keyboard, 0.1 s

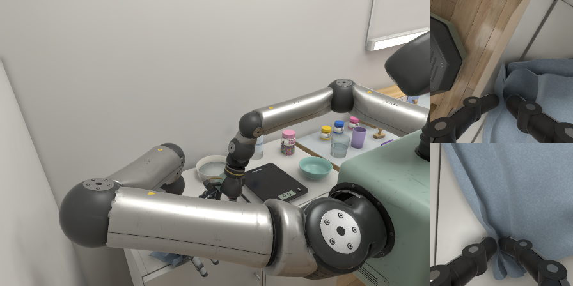R -22 681 759, -32 94 -14, -58 -8 81, 0, tips 0 -13 145, 23 87 141, 0 4 148, -23 87 141. L -129 691 619, 3 100 -1, -78 3 63, 5, tips 0 14 145, 23 -102 129, 0 -10 147, -23 -103 129. Camera 1510, -3 49 87, 100 5 0

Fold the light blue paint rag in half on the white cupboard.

L> x5 middle 0 3 0
